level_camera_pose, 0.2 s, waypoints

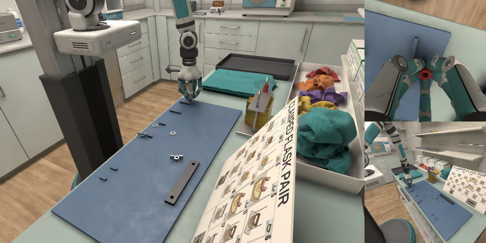R 20 450 915, 0 100 0, 93 0 36, 13, tips 0 -14 146, 14 -4 146, 9 11 146, -9 12 145, -15 -4 147. Base. Camera 496, -2 54 84, 100 4 0
R505613479500600500593500536013t500500500i500500500m500500500r500500500l500500500 B500500500

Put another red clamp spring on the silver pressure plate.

R505609479500600500593500536000t500516491i478504486m486482486r512486489l524505485
